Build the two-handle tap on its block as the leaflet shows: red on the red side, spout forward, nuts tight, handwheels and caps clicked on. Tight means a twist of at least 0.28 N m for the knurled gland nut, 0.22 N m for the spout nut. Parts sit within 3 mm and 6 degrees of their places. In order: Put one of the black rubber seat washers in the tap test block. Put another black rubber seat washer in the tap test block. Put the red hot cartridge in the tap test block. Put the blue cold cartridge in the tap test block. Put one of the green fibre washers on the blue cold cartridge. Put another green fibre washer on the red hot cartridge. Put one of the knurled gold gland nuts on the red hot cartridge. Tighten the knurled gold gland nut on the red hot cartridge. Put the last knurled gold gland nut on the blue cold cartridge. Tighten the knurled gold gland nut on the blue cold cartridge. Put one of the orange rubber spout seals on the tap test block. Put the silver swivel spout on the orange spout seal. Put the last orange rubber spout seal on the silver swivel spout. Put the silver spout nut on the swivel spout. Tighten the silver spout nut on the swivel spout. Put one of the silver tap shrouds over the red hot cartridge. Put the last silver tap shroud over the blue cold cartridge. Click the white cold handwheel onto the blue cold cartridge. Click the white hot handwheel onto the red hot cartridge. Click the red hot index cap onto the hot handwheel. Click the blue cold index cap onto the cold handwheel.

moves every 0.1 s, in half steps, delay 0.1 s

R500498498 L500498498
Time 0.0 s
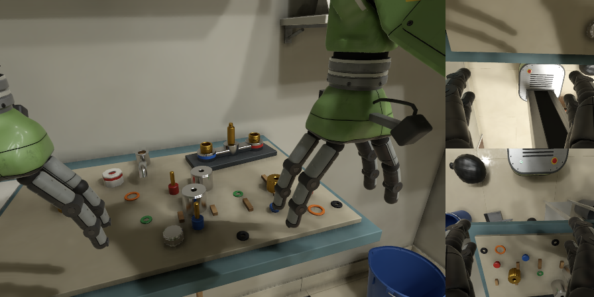C524 R537551326500600500404500471126t518426647i518574647m482574647r482426647e570516263 L446551308499600500596500529126t518574647i518426647m482426647r482574647e473515241

R500494498 L500494498
R500480498e500482500 L500480498e500482500
R500464498e500466500 L500464498e500466500
R500450498e500454500 L500450498e500456502
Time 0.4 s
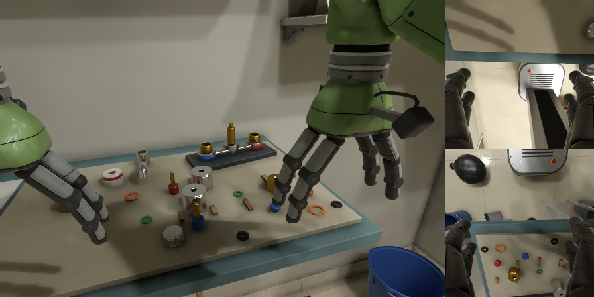C524 R536548326500600500404500471126t518426647i518574647m482574647r482426647e570514263 L446548308499600500596500529126t518574647i518426647m482426647r482574647e473513241

R502448499e500454500 L500448498e500456502
R502450499e500454498 L502450499e500454502
R500456498e500456500 L500456498e500454500
R500466498e500464500 L500464498e501458496
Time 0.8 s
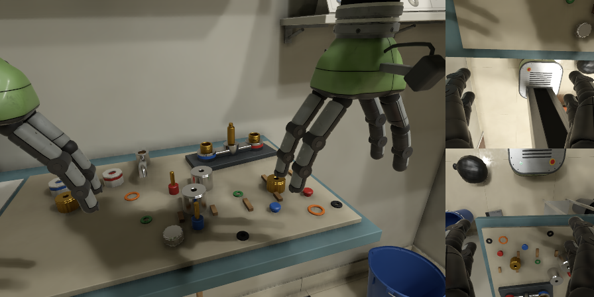C524 R537537326500600500404500471126t518426647i518574647m482574647r482426647e570504263 L446538308499600500596500529126t518574647i518426647m482426647r482574647e473504242

R500482498e500480500 L500480498e500476498
hold
hold
hold
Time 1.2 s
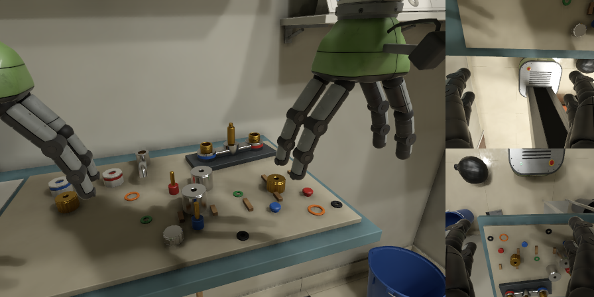C524 R537534326500600500404500471126t518426647i518574647m482574647r482426647e570499263 L446534308500600500596500529126t518574647i518426647m482426647r482574647e473498241

hold
B502499500
B509493498
B521485496
B533476494
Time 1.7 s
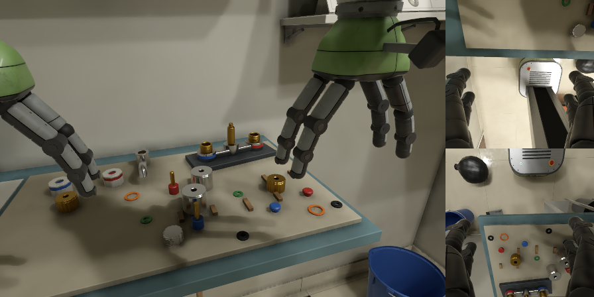C524 R537534327500600500404500471126t518426647i518574647m482574647r482426647e571499264 L446534309500600501596500529126t518574647i518426647m482426647r482574647e473498243

B542470492
B547466491
B548465491
B545467492
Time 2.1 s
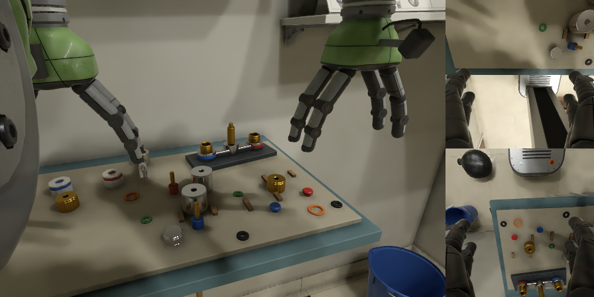C524 R546534347500600500404500473126t518426647i518574647m482574647r482426647e578499283 L455534331500600501596500527126t518574647i518426647m482426647r482574647e480498264

B539472493
B529479495
B517488497
hold
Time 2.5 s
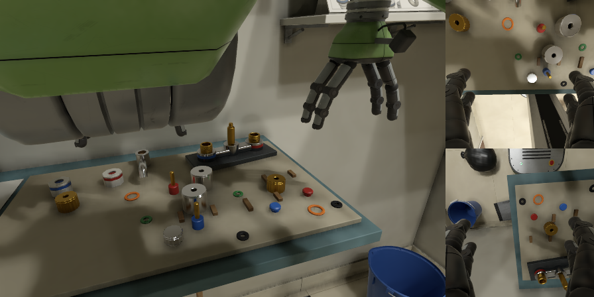C524 R556534367500600500403499475126t518426647i518574647m482574647r482426647e586499301 L465534353499600500597501525126t518574647i518426647m482426647r482574647e488498284

hold
hold
hold
hold
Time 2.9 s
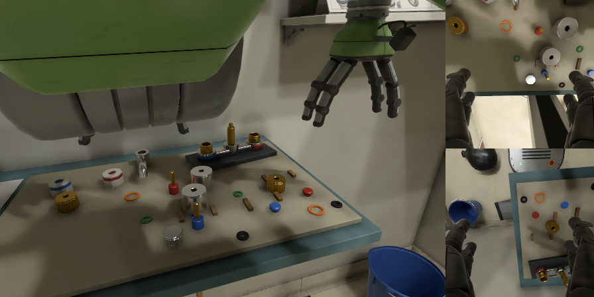C524 R556534367500600500403500476126t518426647i518574647m482574647r482426647e587499302 L464534353500600501597500525126t518574647i518426647m482426647r482574647e489498285

hold
hold
hold
hold
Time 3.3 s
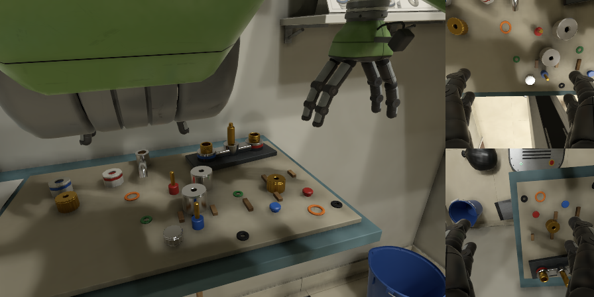C524 R556534368500600500403500476126t518426647i518574647m482574647r482426647e587499303 L465534354500600500597500525126t518574647i518426647m482426647r482574647e488498286

hold
hold
hold
hold
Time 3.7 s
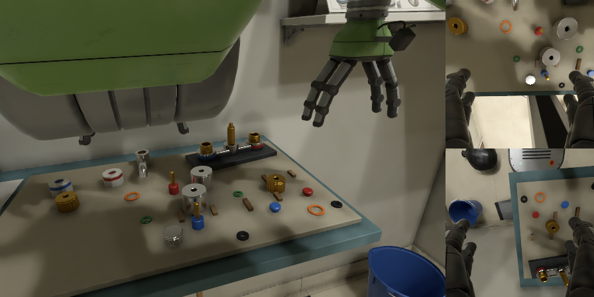C524 R556534367500600500403500476126t518426647i518574647m482574647r482426647e587499303 L464534354500600501597500525126t518574647i518426647m482426647r482574647e488498286

hold
hold
hold
hold
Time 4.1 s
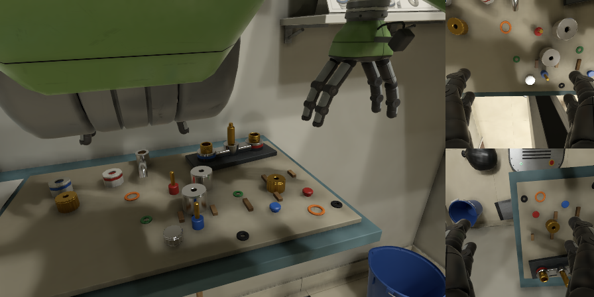C524 R556534368500600500403500476126t518426647i518574647m482574647r482426647e587499303 L465534354500600500597500525126t518574647i518426647m482426647r482574647e488498286

hold
hold
R502500498500506500500t500502500i500499500m500499500r500501500
R503502496500512500500t500507500i500493500m500493500r500507500
R503508494500522500500t500512500i500488500m500488500r500512500
